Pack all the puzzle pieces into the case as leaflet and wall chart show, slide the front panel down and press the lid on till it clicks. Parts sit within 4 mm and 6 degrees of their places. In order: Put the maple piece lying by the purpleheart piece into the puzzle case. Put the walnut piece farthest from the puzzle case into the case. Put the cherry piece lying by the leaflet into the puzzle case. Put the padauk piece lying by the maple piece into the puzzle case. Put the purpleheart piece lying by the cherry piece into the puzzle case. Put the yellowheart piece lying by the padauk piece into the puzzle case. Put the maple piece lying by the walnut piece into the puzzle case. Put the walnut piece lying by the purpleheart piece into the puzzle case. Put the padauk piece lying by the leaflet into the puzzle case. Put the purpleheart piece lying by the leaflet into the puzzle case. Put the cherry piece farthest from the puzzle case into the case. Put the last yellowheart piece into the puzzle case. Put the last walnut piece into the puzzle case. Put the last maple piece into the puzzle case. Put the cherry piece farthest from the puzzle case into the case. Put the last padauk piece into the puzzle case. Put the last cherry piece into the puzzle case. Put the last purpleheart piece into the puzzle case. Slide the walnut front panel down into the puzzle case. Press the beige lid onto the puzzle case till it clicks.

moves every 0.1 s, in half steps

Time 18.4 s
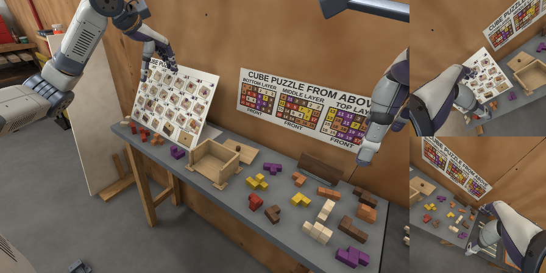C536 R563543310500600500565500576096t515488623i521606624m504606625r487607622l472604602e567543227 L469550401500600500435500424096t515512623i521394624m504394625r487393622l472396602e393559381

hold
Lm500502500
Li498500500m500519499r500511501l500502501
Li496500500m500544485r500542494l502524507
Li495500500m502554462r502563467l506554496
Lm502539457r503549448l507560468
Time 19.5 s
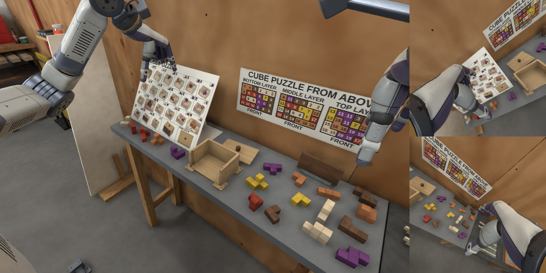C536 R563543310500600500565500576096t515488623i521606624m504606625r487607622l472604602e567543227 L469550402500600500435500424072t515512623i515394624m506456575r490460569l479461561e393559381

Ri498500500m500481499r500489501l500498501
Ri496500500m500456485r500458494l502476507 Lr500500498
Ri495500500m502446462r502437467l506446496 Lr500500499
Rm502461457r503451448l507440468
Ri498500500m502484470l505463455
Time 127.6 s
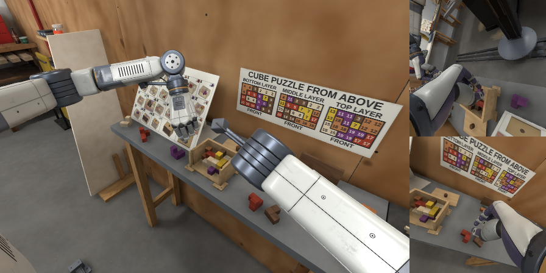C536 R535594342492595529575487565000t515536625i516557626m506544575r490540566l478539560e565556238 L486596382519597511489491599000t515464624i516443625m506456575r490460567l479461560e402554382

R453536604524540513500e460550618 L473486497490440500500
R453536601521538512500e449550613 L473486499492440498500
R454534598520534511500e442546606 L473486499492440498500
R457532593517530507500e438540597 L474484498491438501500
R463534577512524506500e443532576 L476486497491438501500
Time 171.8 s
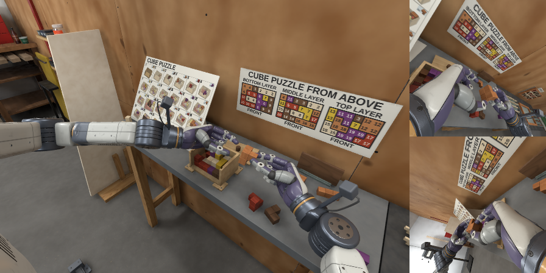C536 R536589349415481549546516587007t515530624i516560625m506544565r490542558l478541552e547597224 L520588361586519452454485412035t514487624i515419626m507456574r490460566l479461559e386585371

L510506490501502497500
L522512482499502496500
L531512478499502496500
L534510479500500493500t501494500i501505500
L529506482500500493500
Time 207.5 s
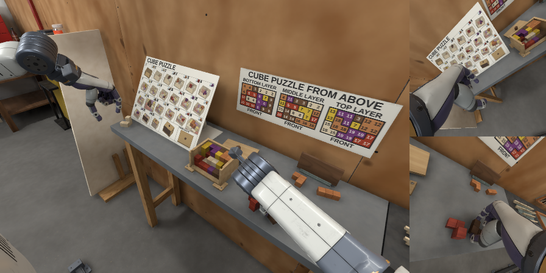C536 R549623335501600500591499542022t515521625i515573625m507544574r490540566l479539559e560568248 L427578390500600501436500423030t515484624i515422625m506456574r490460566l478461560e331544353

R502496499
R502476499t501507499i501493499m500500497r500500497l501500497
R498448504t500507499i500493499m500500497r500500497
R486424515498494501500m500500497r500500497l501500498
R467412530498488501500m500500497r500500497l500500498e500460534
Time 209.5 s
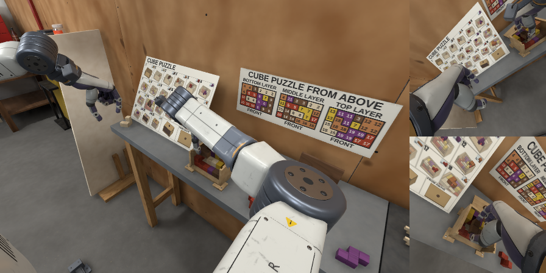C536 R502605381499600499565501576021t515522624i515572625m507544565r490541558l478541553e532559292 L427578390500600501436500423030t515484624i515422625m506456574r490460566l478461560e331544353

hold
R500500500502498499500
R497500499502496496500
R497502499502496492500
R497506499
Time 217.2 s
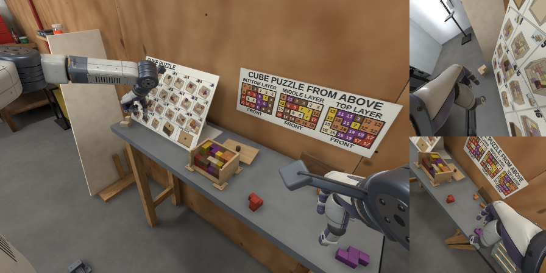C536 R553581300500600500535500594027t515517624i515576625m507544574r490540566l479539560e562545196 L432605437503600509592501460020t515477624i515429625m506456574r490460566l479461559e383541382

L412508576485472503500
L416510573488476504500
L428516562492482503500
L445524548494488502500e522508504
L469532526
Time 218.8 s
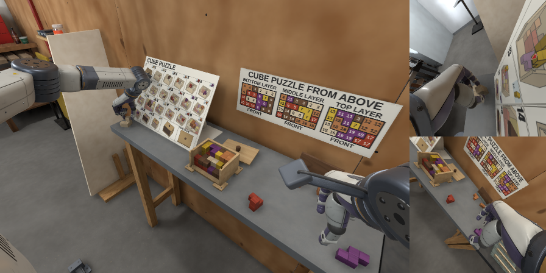C536 R553581300500600500535500594027t515517624i515576625m507544574r490540566l479539560e562545196 L414619453500600500597500476012t515472624i515432625m506456574r490460566l479461559e390549383

Lt500496500i500504500
Lt500496500i500504500
Lt500496500i500505500
Lt500499500i500501500
Lt500495498i500504498m500500499r500500499l500500499
R498500504501500502500t500505500i500495500 L500496500t500494498i501506498m500500497r500500497l500500497
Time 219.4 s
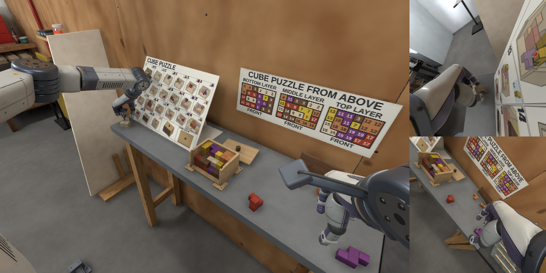C536 R553581300500600500535500594027t515517624i515576625m507544574r490540566l479539560e562545196 L414619453500600500597500476007t515468624i515436625m506456574r490460565l478461559e390550383

R490498521501502509500t500504500 L502474499t500493498i501507498l501500497
R478498542504506519500t500504500 L507450495498500497500m500500497r500500497
R466498563506510530500t500504499i500496499 L527438479493498486500m500500497r500500497l501499498
R461498573509512540500t500499500i500499500 L551440457486496476500m500500497l500500498
R458496580510514549500t500501500 L573444440478496464500m500500497r500499497l500500498
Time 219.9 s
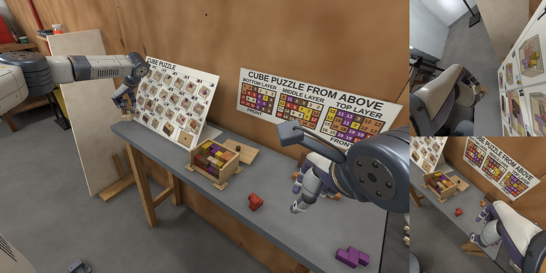C536 R545580314475597506541505591020t515522624i515570625m507544574r490540566l479539560e565548207 L422606447513599493597486478006t515467624i515437625m507456569r491460560l479460555e386545382

R460498579510516554500i500501500 L584454432473494458500e486482500
R462500575513516554500t500501500 L587462430470494453500m500500497r499499498l500499499e486488497
R463500572513516554500 L585464429467492450500e484498499
R463502569512516555500 L581468431465492446500e481508496
R465502568512516555500 L578470434465492446500e481512496
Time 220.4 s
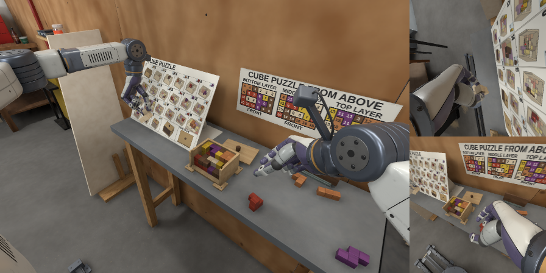C536 R533579334434572521548519586019t515523624i515571625m507544574r490540566l479539560e566555220 L445596428553579471582443494006t515467624i515437625m507456565r490458558l478459553e382543382

R465502568512518555500 L576472435465492446500
R462504568513518554500e492540537 L578472436465494446500
R460504569513516554500e489544540 L578474436468494447500
R458504573513516557500e484552543 L581474434468492447500
R454504578512516555500e478556552 L585474429465492446500
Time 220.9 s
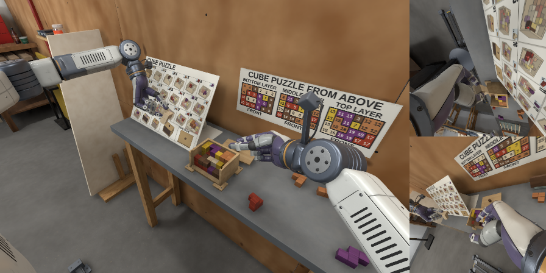C536 R522578353412529538547534582019t515523624i515571625m507544574r490540566l479539560e564567232 L467587410584536458547414519006t515467624i515437625m507456565r490458558l478459553e377549381

R454504578511516551500e474554554 L585474429466492448500
R455504572509514545500 L587472430470492450500
R458502566509512538500 L587472430473492453500
R468500552505510525500 L579474435477494463500
R476502536504506517500 L564478446481496472500
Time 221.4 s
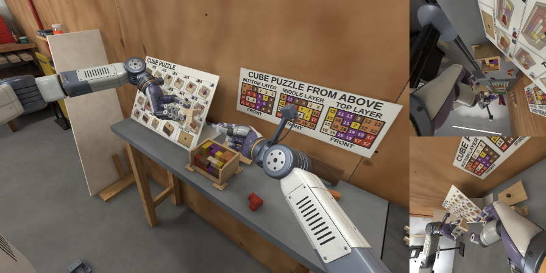C536 R512577371412497548542543580019t515523624i515571625m507544574r490540566l479539560e557579246 L489578393591492460510410542006t515467624i515437625m507456565r490458558l478459553e376558379

R488500521 L551484457486498480500
L536490470493498486500
L519494485t502493498r500499500
L505498494
hold
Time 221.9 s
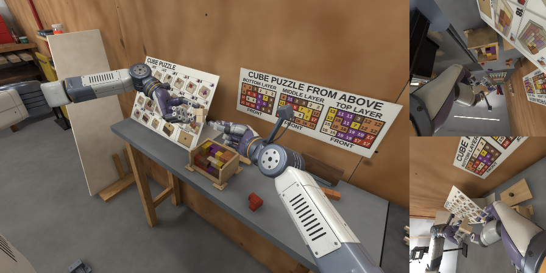C536 R510577372413494549542543580019t515523624i515571625m507544574r490540566l479539560e555580248 L495575387591482462502412547006t516467624i515437625m507456565r490458558l478459553e378562379

hold
R488500508498500501500
R477500516499498503500
R468498520499496503500
R466498521501494502500t500504500i500496500
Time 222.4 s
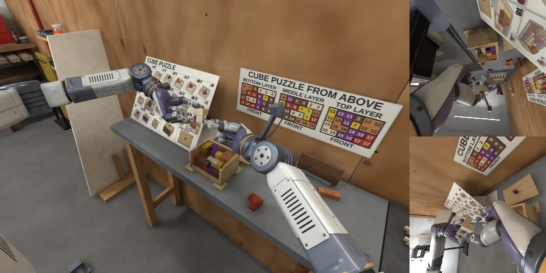C536 R505577375412493547539544580019t515523624i515571625m507544574r490540566l479539560e554580251 L495575387591482462502412547006t516467624i515437625m507456565r490458558l478459553e378562379

R469496519501496502500
R477498513499498503500t500504500i500496500
R489498505t500504500i500496500
R496500501t500504500i500496500
Rt500504500i500496500 Lt500494499l500500499
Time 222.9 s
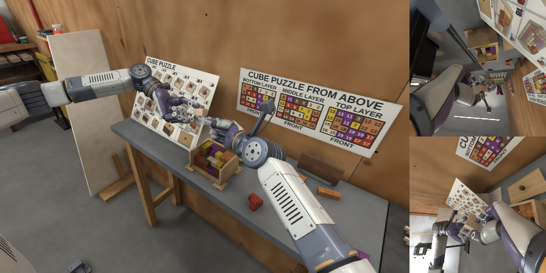C536 R501577378411492545538545581009t515529624i515564625m507544574r490540566l479539560e552581255 L495575387591482462502412547006t516467624i515437625m507456565r490458558l478459553e378562379

Rt500504500i500496500
Rt500504500i500496500
Rt500501499i500498499
Rt501505498i501494498m500500498r500500498l500500498 Lt500495498i501505499
Rm500500497r500500497 Lt500498500i500502500
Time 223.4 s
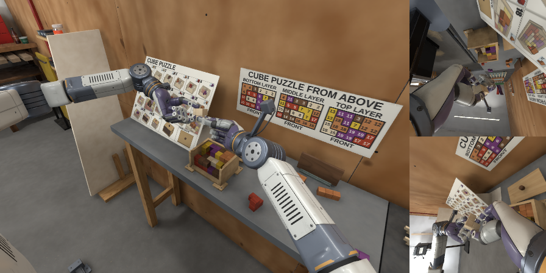C536 R501577378411492545538545581007t515531624i515562625m507544573r490540565l479540558e552581255 L495575387591482462502412547006t516467624i515436625m507456565r490458558l478459552e378562379

Rt500506499m500500497l500500497 L498502501t500501500i500499500
Rm500500497r500500497 Lt500504500i500497500
Rm500500497r500500497l500500498 L495502503t500505500i500495500
Rm500500497l500501498 L478504510t500507500i500494500m500500502r500502503l500500502
Rm500500497r500501497l500501498 L461506517500502500500i500498500r500501504l500500503e475492495
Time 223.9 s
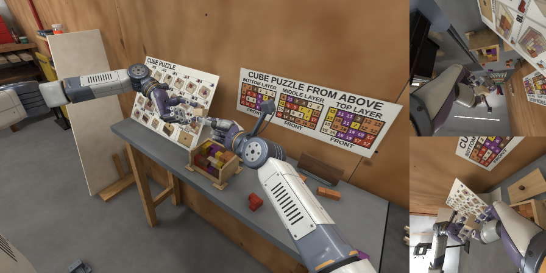C536 R502577377411492545538545581007t515531624i515562625m507544568r490540560l478540555e552581255 L492576389591482462503412547016t515474625i515430625m507456566r490459560l478459554e377562379

L459506519509508499500m500500506r500500504l500501503
R498500501501500497500 L470504516521518495500m500500506r500499503l500500502
R500508500497498485500e511476505 L477504513533528494500m500500502r500500502l500500502
R501516502491498472500e518456509 L479502512539532493500m500500502r500500502
R501518502488496458500e520440515 L479502512543536492500m500500502l501500502
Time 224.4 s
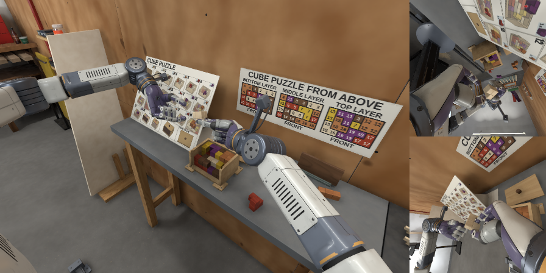C536 R501579378411506545543543580006t515531624i515562625m507544566r490541559l478541554e554576256 L484578392580490440505403523017t515476625i515431625m507456572r490458564l478460557e377559379

R497518502485496450500 L478500510546538492500r500501501
R497516502483496444500 L479500505546538492500m499500502r500501501
R496518501482496442500 L481500501546538492500l500501501
R495516503482496439500 L483498500546538492500m500500501r500501501
R493516505482496439500 L483498500548538491500
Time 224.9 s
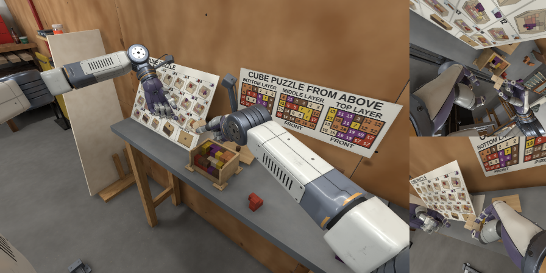C536 R501586378425556536558528576006t515531624i515562625m507544566r490541559l478541554e556560264 L478578392554516418499402480017t515476625i516431625m506456574r490460566l478461559e381555381

R492516503482496439500e484438550 L483498497548536491500l501500501
R491518501481496440500e478438552 L484496494546536492500
R492518503482496442500e470444555 L484496491546538492500
R491522504483496444500e462448558 L484496491546538492500
R492524503485496450500 L486496490546538492500
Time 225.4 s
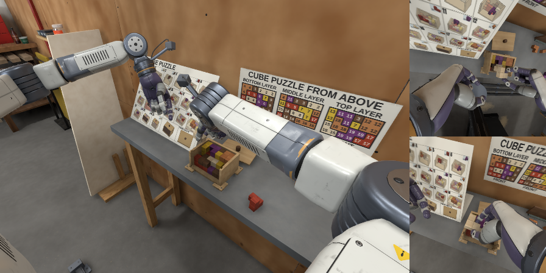C536 R500593378464590522565507576006t515531624i515562625m507544566r490541559l478541554e550546277 L472579390528549417479419445017t515476625i516431625m506456574r490460566l479461560e380551381

R492524503486496456500 L486496487546538492500
R496526501491498472500 L485496486546536492500e475482495
R497530499495498486500 L485496486546536492500
R499520498 L486498483546538492500
R500508500 L485498481546538492500
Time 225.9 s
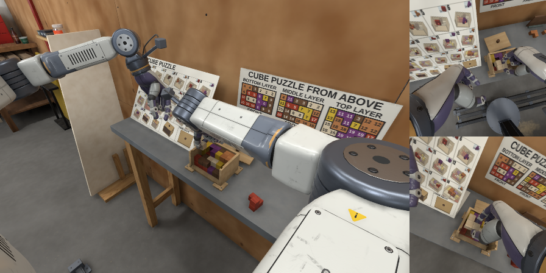C536 R500599378480596517564500577006t515531624i515562625m507544566r490541559l478541554e544543284 L468580387507579439452449429017t515476625i516431625m506456574r490460566l479461560e374548380

L483498483545538491500
L482498481545538491500
Rt502506499m499500499r500501499l500500499 L481500479546538492500
L480500478546538492500
L477502477543536492500
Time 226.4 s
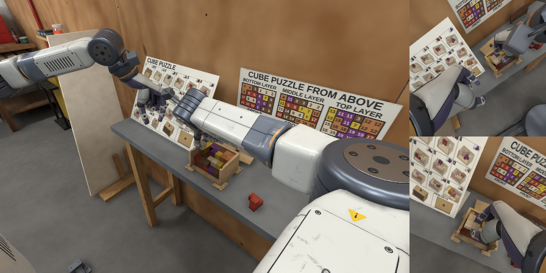C536 R500599378479596517564500577006t516531624i515562625m506544566r490542558l478541553e544543284 L462580384498597476425482436017t515476625i516431625m506456574r490460566l479461560e364547377

L476502475540534491500
L476502480534528493500
L481502484528522495500
L489502491515514497500
Rt500505498
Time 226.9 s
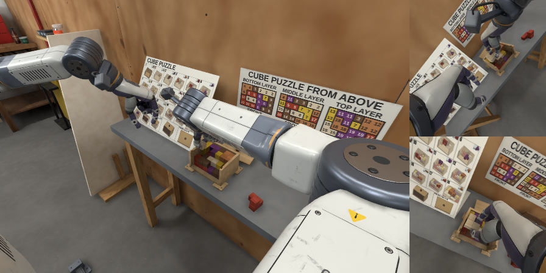C536 R500598378479596517564500577006t516532624i515562625m506544565r490542558l478541553e544543284 L458580380500600500413500451017t515476625i516431625m506456574r490460566l479461560e354547372

L500500500500500500500
hold
hold
R500504500501498502500
R501512502503496505500
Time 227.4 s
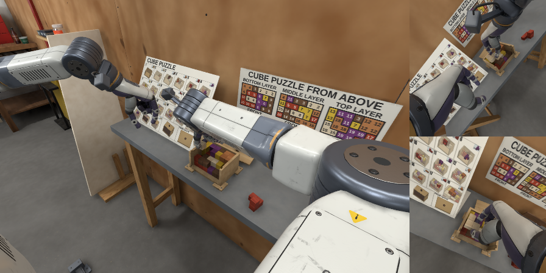C536 R500599378479596517563500577006t516531624i515562625m506544565r490542558l478541553e544543284 L458580380500600500413500450017t515476625i516431625m506456574r490460566l479461560e354547372

R501524502
R500532500
R498528504
R497522507
R499526506
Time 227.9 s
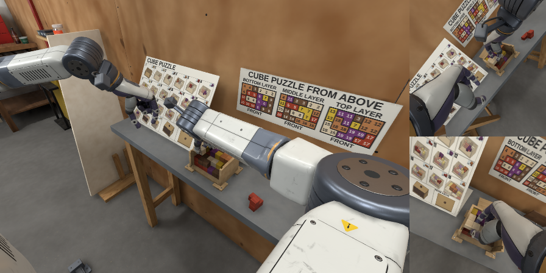C536 R500606379477596518563501578006t516531624i515562625m506544565r490542558l478541553e544548284 L458580380500600500413500450017t515476625i516431625m506456574r490460566l479461560e354547372

R501534502
R500530500
R500522500
R500510500e500500500
R500504500e502494499
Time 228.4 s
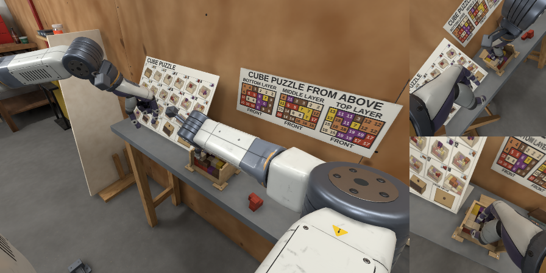C536 R500612379477596518563501578007t516531624i515562625m506544565r490542558l478541553e543552284 L458581380500600500413500450017t515476625i516431625m506456574r490460566l479461560e354547372

R500500500
R500500500498500501500
hold
hold
Rt500504499i501496499
R500498500t500501500i500499500
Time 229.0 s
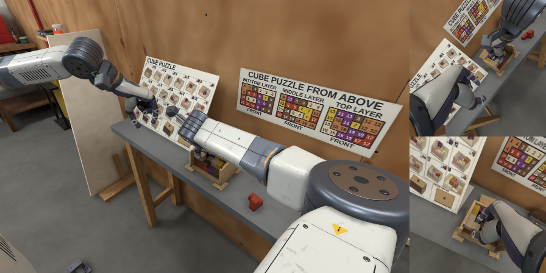C536 R500612379477596517563501578007t516531624i516562625m506544565r490542558l478541553e543551284 L458580380500600500413500450017t515476625i516431625m506456574r490460566l479461560e354547372

Rt500499500i500501500
R500496500t500497500i500503500
R500484500
R500470500
R500460500t500499500i500501500m500499503r500499503l500499502
